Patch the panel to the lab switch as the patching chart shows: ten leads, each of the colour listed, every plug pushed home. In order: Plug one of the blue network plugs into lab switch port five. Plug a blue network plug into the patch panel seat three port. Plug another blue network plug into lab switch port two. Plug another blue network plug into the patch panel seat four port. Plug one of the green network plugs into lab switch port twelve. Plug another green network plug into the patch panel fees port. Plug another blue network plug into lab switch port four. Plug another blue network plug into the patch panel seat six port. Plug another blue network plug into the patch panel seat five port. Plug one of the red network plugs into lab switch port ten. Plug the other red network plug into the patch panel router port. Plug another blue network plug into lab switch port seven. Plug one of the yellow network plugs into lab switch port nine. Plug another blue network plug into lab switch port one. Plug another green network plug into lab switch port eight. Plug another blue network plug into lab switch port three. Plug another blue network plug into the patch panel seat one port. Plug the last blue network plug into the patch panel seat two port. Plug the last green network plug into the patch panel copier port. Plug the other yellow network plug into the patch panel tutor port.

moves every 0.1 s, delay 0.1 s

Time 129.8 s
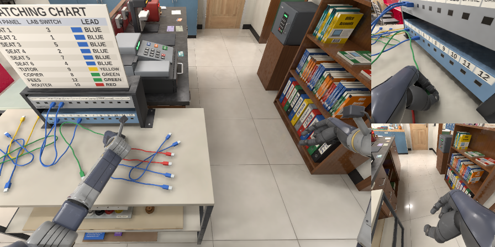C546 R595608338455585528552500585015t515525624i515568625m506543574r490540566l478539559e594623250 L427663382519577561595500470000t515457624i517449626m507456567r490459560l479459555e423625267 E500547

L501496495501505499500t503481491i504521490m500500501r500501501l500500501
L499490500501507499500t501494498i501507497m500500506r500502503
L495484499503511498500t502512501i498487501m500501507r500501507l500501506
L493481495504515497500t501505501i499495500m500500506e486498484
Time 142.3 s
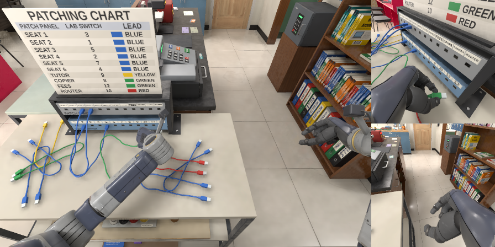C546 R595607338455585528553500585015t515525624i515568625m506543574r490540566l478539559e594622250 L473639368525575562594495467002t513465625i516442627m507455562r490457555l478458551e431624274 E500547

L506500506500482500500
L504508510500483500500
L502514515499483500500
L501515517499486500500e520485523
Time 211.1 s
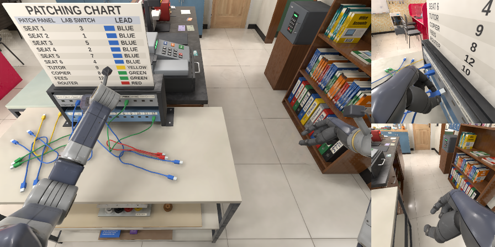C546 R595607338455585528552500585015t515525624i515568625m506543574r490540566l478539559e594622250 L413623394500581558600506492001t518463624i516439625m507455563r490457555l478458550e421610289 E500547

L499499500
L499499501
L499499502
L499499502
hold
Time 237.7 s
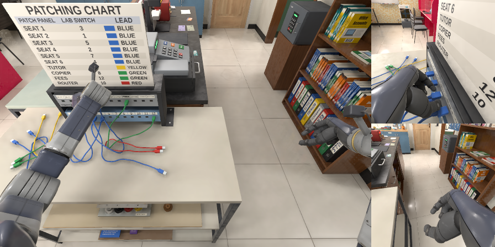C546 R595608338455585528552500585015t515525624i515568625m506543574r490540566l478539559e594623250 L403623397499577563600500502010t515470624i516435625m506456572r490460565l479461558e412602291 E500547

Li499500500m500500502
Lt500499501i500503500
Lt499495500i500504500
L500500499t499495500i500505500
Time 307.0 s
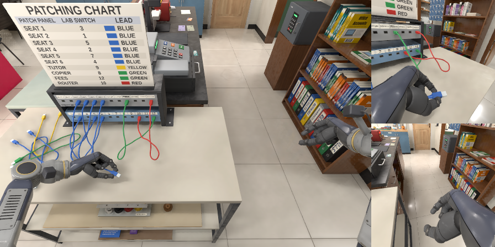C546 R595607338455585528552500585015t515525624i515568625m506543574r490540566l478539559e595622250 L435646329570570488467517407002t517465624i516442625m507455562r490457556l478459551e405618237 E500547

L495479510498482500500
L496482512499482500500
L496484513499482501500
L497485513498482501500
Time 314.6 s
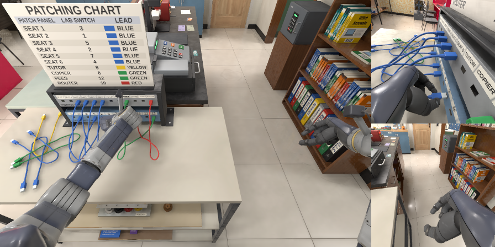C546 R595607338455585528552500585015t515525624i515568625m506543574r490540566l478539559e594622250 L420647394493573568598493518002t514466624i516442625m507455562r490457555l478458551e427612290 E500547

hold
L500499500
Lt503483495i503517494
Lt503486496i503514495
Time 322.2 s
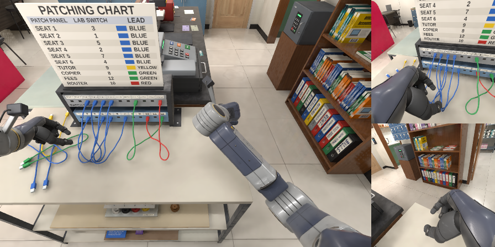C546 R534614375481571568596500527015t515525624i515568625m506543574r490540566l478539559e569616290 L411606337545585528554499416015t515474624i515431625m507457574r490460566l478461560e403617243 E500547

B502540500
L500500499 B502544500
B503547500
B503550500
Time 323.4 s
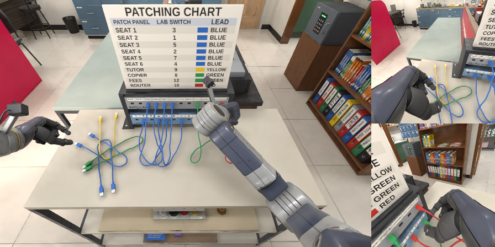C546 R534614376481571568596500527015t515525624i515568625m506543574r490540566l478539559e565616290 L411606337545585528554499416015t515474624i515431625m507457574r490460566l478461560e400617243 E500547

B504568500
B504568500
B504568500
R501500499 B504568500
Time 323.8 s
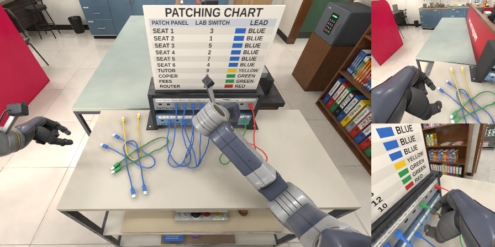C546 R534614376481571568596500527015t515525624i515568625m506543574r490540566l478539559e569616290 L411606337545585528554499416015t515474624i515431625m507457574r490460566l478461560e404617243 E500547

B504568500
B503567499
B503565499
B503563500
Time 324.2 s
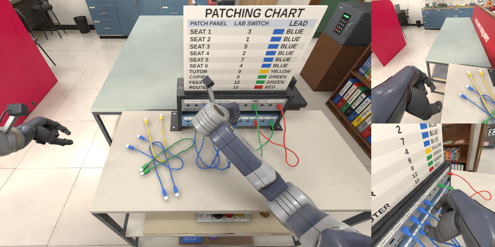C546 R534614375481571568596500527015t515525624i515568625m506543574r490540566l478539559e569616290 L411606337545585528553499416015t515474624i515431625m507457574r490460566l478461560e404617243 E500547

B504561500
B504559500
B503557500
B503554500
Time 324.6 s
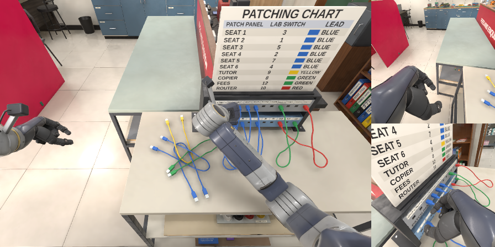C546 R534614375481571568596500527015t515525624i515568625m506543574r490540566l478539559e566617290 L411606337545585528553499416015t515474624i515431625m507457574r490460566l478461560e401617243 E500547

B503551500
B502548500
B502544500
B502540500
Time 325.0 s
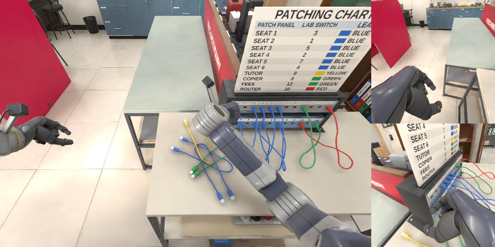C546 R535614375481571568596500527015t515525624i515568625m506543574r490540566l478539559e570617289 L411606337545585528553499416015t515474624i515431625m507457574r490460566l478461560e404617243 E500547

B502536500
B502532500
B502528500
B501524500
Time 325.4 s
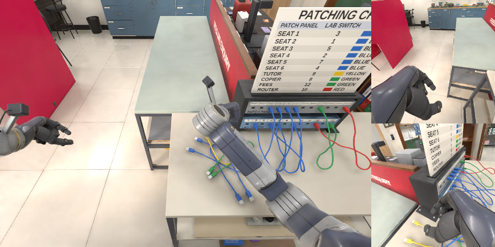C546 R535614375481571568596500527015t515525624i515568625m506543574r490540566l478539559e570617290 L412606337545585528553499415015t515474624i515431625m507457574r490460566l478461560e404617243 E500547

B501519500
B501514500
B500509500
B500504500
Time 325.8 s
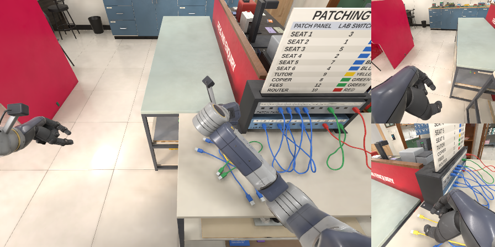C546 R535614375481571568596500527015t515525624i515568625m506543574r490540566l478539559e570617290 L412606337546585528553499415015t515474624i515431625m507457574r490460566l478461560e405617243 E500547

hold
hold
hold
hold
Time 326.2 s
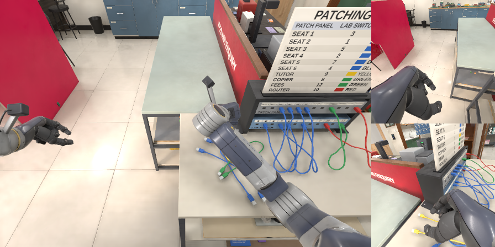C546 R535614375481571568596500527015t515525624i515568625m506543574r490540566l478539559e569617290 L411606337545585528553499415015t515474624i515431625m507457574r490460566l478461560e404617243 E500547

R500500499
R501505502
R501512506
R501522510 L502499499
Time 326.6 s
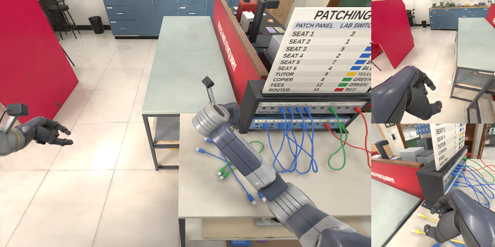C546 R534615376481571568596500527015t515525624i515568625m506543574r490540566l478539559e569617289 L411606337545585528554499416015t515474624i515431625m507457574r490460566l478461560e404617243 E500547

R501531514
R501537518
R500539519e498501499
R500541519501499500500e498499502
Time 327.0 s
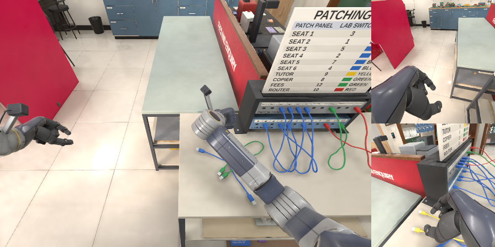C546 R534628383481571568596500527015t515525624i515568625m506543574r490540566l478539559e568618288 L411606337545585528554499416015t515474624i515431625m507457574r490460566l478461560e404617243 E500547

R501540519
R501537516
R500533512
R500527508
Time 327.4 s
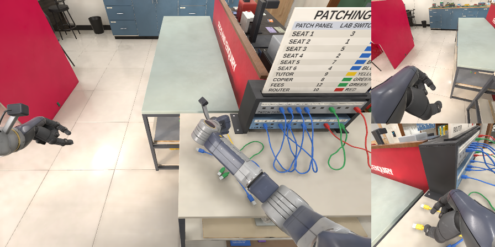C546 R534646391481571568596500527015t515525624i515568625m506543574r490540566l478539559e566618288 L411606337545585528554499416015t515474624i515431625m507457574r490460566l478461560e404617243 E500547

R501520504
R501513502
R500508501
R500503500
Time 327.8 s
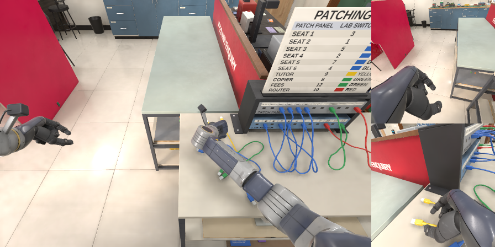C546 R534656394481570568596500527015t515525624i515568625m506543574r490540566l478539559e564618289 L411606337545585528554499416015t515474624i515431625m507457574r490460566l478461560e404617243 E500547

hold
hold
R500501504
R498504509500499500500
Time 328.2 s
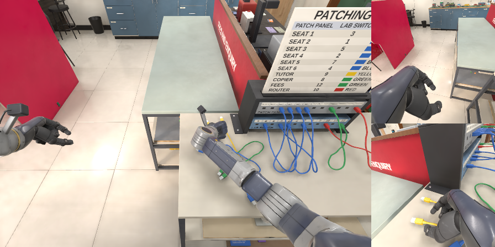C546 R534657394481570568596500527015t515525624i515568625m506543574r490540566l478539559e564618289 L411606337545585528554499416015t515474624i515431625m507457574r490460566l478461560e404617243 E500547

R496508515500498500500
R496512519499498500500t500501500i500499500
R497512516500498500500t500506499i500495499m500500499r500500499
R498511509t500504500i500497500m500501500r500500501
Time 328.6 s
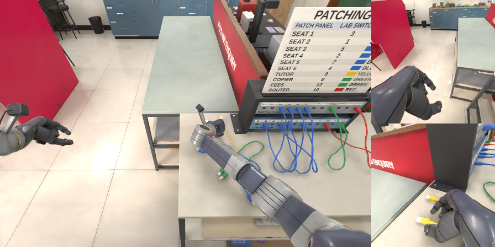C546 R532660401479571567596500530015t515525624i515568625m506543574r490540566l478539559e560614294 L411606337545585528554499416015t515474624i515431625m507457574r490460566l478461560e404617243 E500547

R499509503t500504500i500496500
R500507501t500503500i500497500r500500501
Rt499503500i500495500m500500501
Rt498503500i500496500
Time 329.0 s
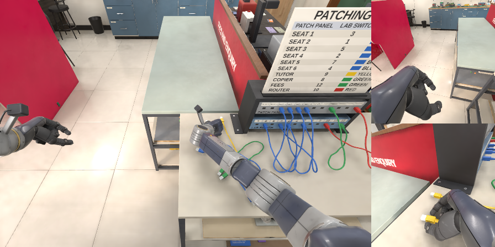C546 R531664404479570568595499531008t517531624i516563625m506544574r490540567l478539559e556612297 L411606337545585528554499416015t515474624i515431625m507457574r490460566l478461560e404617243 E500547

Rt498504500i500495500
Rt498504500i500495500
Rt498504500i500494500
Rt499507498i501492498m500500499r500500499
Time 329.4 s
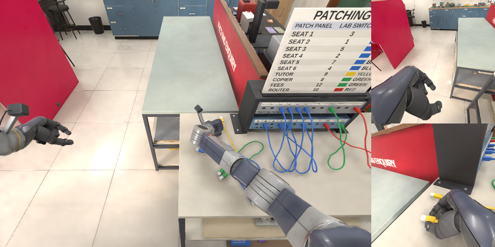C546 R531664404479570568595499531004t517533625i516560626m506544574r490540567l478539559e556612297 L411606337545585528553499416015t515474624i515431625m507457574r490460566l478461560e404617243 E500547

R500504498t500518493i503482492m500500497r500500497l501500498
R500502498t502528488i505472486
R501497498t502528488i505472486m500500497r500500497l501500497
R501493498i505472486m500500497r500500497
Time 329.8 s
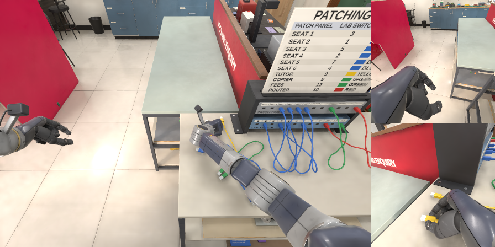C546 R531664404479570568595500531001t517535624i516558625m506544572r490540564l479539558e556612297 L411606337545585528553499416015t515474624i515431625m507457574r490460566l478461560e404617243 E500547

R501488498t501525490i504475489m500500497r500500497l501500498
R502487498t501517494i503483493m500500497r500500497l500500498e506498502
Rt500513496i502487495m500500497r500500497l500500498
R502497499m500500497l500500498
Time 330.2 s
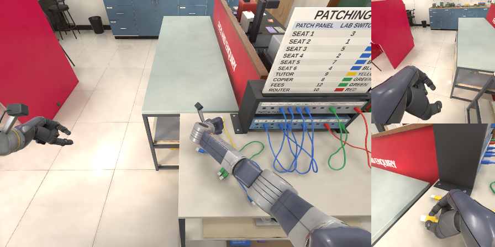C546 R531660404479571567595500531001t516535624i517558626m506544569r490540561l479539555e558612297 L411606337545585528554499416015t515474624i515431625m507457574r490460566l478461560e404617243 E500547

Ri501486495m500500497r500501497l500501498
R501499499m500500497l500501498
R501499499500500501500
R501496498500501502500m500501498r499501499l500501499
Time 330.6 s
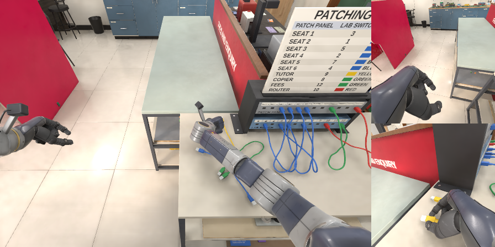C546 R531659404479571567595500531002t516534624i516558625m506544565r491541558l479540552e559612297 L411606337545585528554499416015t515474624i515431625m507457574r490460566l478461560e404617243 E500547

R502492496502502504500
R504485492505502506500
R506477486508503507500t502514495r500502499l500501499
R509468480511502506500t502515495i503485495
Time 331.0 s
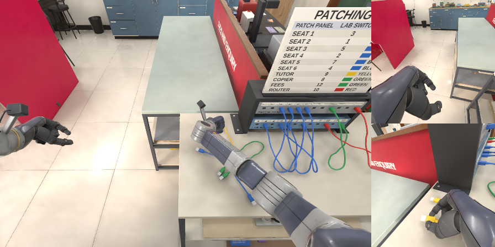C546 R532656402476567570596504529002t515534624i516558626m506545563r490541557l478541551e561614294 L411606337545585528553499416015t515474624i515431625m507457574r490460566l478461560e404617243 E500547

R511461475514501505500t502518493i503482493
R512458474515500505500t502520492i504479491e518518468
R512458475515500505500t502523491i504477490e514515470
R512458476516501505500t503525490i504474488e509513471
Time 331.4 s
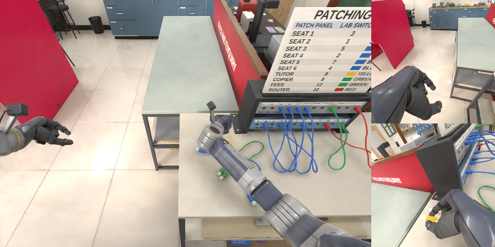C546 R536639393472551582596507528001t516535624i517558626m506545563r490543556l478542551e569622282 L411606337545585528553499415015t515474624i515431625m507457574r490460566l478461560e404617243 E500547

R511458477516501505500t504528488i501471485
R511458477516500504500t505528488i505472486
R512458477516500504500
R512458478515500505500
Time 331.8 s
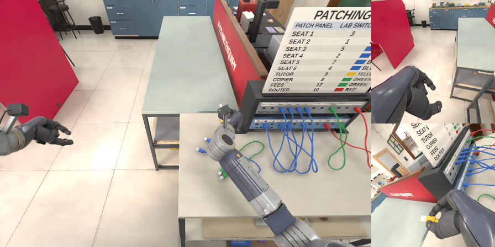C546 R541620384470528591595508529001t515535624i517558626m506545563r490543556l478542551e572628269 L411606337545585528553499415015t515474624i515431625m507457574r490460566l478461560e404617243 E500547

R512457479515500505500
R510456482514501504500e499503488
R508455485512501503500e503500499
R506452488510500503500t505525490i505475489e506497509
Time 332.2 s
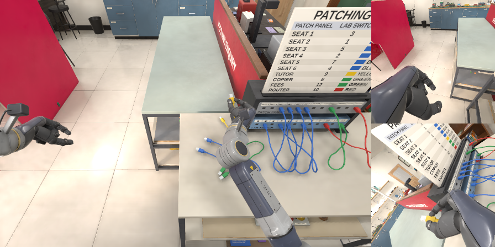C546 R545601375469506595595508530001t515535624i516558625m506545563r490543556l478542550e570631260 L411606337545585528553499415015t515474624i515431625m507457574r490460566l478461560e404617243 E500547

R504451491508500503500t504517494i503483493m500500499e508494518
R503450493508501502500t503513496i502487495e509490524
R504450494508501502500e509488528
R503449494507500502500e509486530
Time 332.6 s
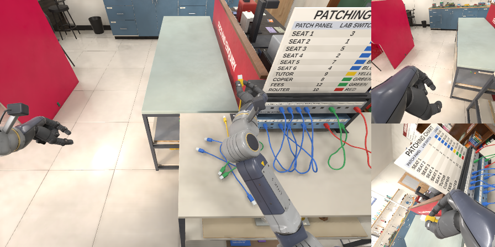C546 R547579371470492595595508530002t517535624i516558626m506545562r490543556l478542550e573628266 L411606337545585528553499416015t515474624i515431625m507457574r490460566l478461560e404617243 E500547

R504449493507500502500e508484532
R504448493508500502500e507481532
R505449493507500502500e506479532
R505450492507501502500e504477531
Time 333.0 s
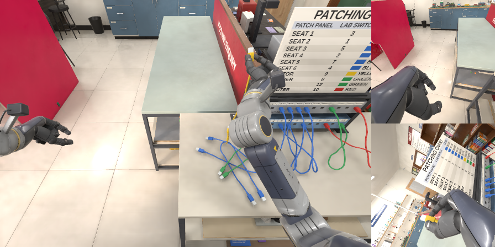C546 R549556369471481594595507531002t517534624i516558625m506545562r490543556l478542550e577621280 L411606337545585528554499416015t515474624i515431625m507457574r490460566l478461560e404617243 E500547

R504452492507501502500e503476530
R503452492508501502500e502475529
R503451493508500502500e500473528
R503450494507500502500e499470528
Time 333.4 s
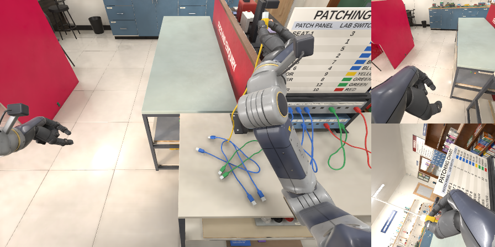C546 R550537366472472592595507531002t517534624i516558625m506545562r490543556l478542550e578611293 L411606337545585528554499416015t515474624i515431625m507457574r490460566l478461560e404617243 E500547

R503451495507501502500e498468526
R503454495507501502500e498469523
R504458494506500502500t502515495i503485495m500500501
R503468495505500501500t502518493i503482493
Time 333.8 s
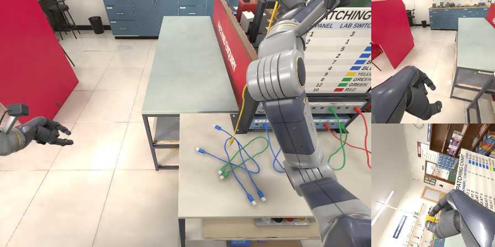C546 R551513364474460588595506531002t517534624i516558625m506545562r490543556l478542550e578597304 L411606337545585528554499416015t515474624i515431625m507457574r490460566l478461560e404617243 E500547

R502479496t502521492i504480492
R502490497502500500500t502523491i504477490
Rt503525490i504474488
Rt504528488i502471485
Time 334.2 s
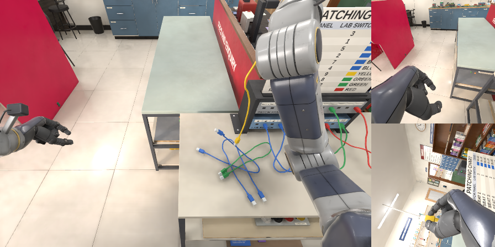C546 R552502363474456586595506531001t516535624i519558626m507545563r490543556l478542550e577591308 L411606337545585528553499416015t515474624i515431625m507457574r490460566l478461560e404617243 E500547

R501499499i505472486
hold
hold
hold
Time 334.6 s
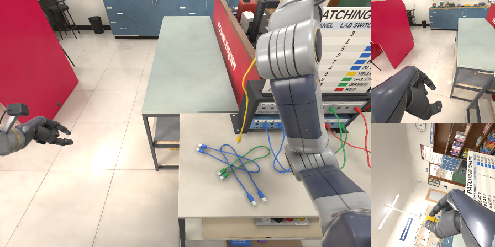C546 R552502363474455586595506531001t517535624i516558625m507545563r490543556l478542550e577591308 L411606337545585528553499416015t515474624i515431625m507457574r490460566l478461560e404617243 E500547

hold
hold
hold
hold
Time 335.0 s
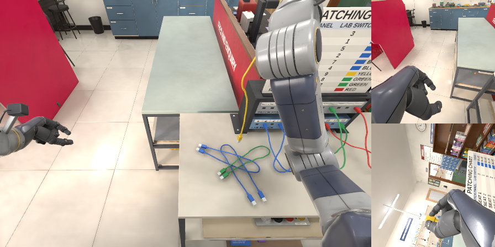C546 R552502363474455586595506531001t517535624i516558625m507545563r490543556l478542550e577591308 L411606337545585528554499416015t515474624i515431625m507457574r490460566l478461560e404617243 E500547

hold
hold
hold
hold
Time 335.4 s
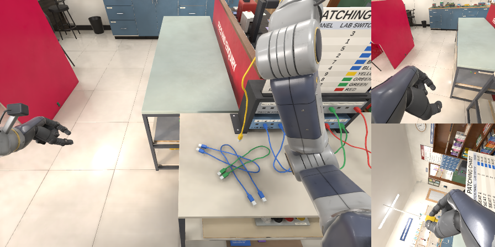C546 R552502363474455586595506531001t517535624i516558625m507545563r490543556l478542550e577591308 L411606337545585528554499416015t515474624i515431625m507457574r490460566l478461560e404617243 E500547

hold
hold
hold
hold
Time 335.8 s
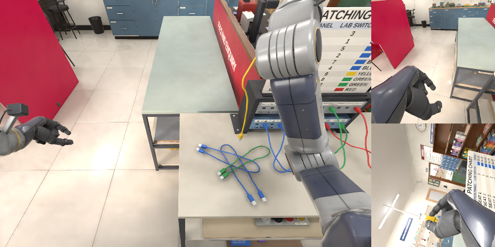C546 R552502363474455586595506531001t517535624i516558625m507545563r490543556l478542550e577591308 L411606337545585528553499416015t515474624i515431625m507457574r490460566l478461560e404617243 E500547

hold
hold
hold
hold
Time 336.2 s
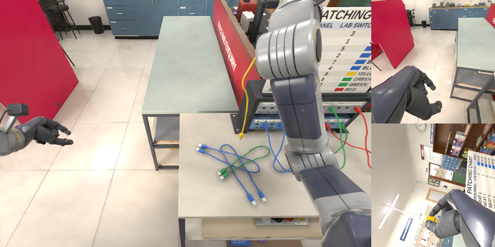C546 R552502363474455586595506531001t517535624i516558625m507545563r490543556l478542550e577591308 L411606337545585528554499416015t515474624i515431625m507457574r490460566l478461560e404617243 E500547

hold
hold
B499494500
B497482500
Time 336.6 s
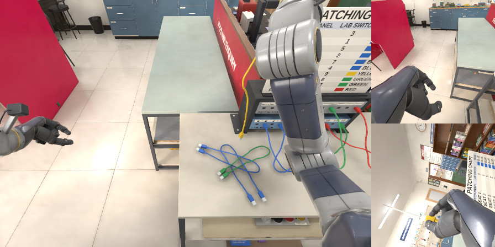C546 R552502363474455586595506531001t517535624i516558625m507545563r490543556l478542550e577591308 L411606337545585528553499416015t515474624i515431625m507457574r490460566l478461560e404617243 E500547

R504500498500500501500 B495468500
B494457500
B492448500
R505500498t502522491i505477490m500500499 B491443500
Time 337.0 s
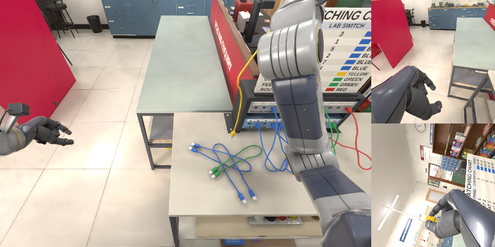C546 R553502363475455586595506531001t517535624i516558625m507545563r490543556l478542550e579591308 L413606337546584528553499415015t515474624i515431625m507457574r490460566l478461560e406617243 E500547

Rt501514495i503485494 B491442501
Rt500513496i502486495 B492446501
B493453500
B495463500
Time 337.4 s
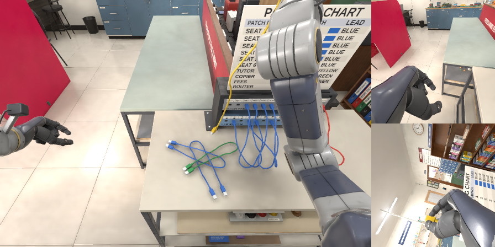C546 R552502363475455586595506531002t516535624i516558626m507545562r490543556l478542550e575591309 L411606337545585528554499416015t515474624i515431625m507457574r490460566l478461560e403617243 E500547

B497476500
hold
hold
hold
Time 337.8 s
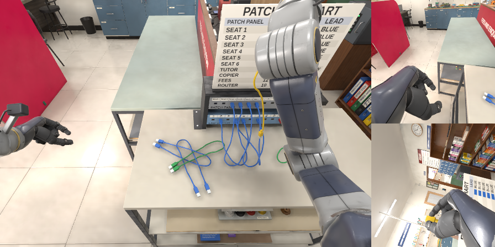C546 R552503363475455586595507531002t516534625i516558626m507545562r490543556l478542550e574591309 L410606337545585528554500416015t515474624i515431625m507457574r490460566l478461560e401617243 E500547

hold
hold
hold
hold
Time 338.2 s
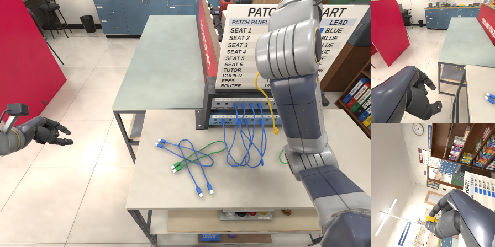C546 R552502363475455586595506531002t516534625i516558626m507545562r490543556l478542550e577591308 L412606337546585528553499416015t515474624i515431625m507457574r490460566l478461560e404617243 E500547

hold
hold
hold
hold
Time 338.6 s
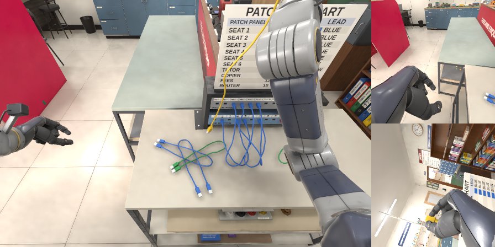C546 R552502363475455586595506531002t516534625i516558626m507545562r490543556l478542550e576591308 L411606337545585528553499416015t515474624i515431625m507457574r490460566l478461560e404617243 E500547

hold
Rt502514495i502487495
hold
hold
